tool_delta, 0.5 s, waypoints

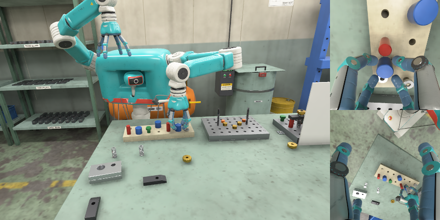R -224 73 875, 0 100 0, 98 0 -22, 126, tips 0 -73 123, 72 0 123, 0 72 123, -72 0 123. L 41 347 720, 0 100 0, -76 0 65, 36, tips 0 25 123, 24 0 123, 0 -24 123, -25 0 123. Base. Camera 395, -1 36 93, 100 4 0

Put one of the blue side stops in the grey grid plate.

R500500500 L500500500500500500483t500493500i493500500m500509500r508500500
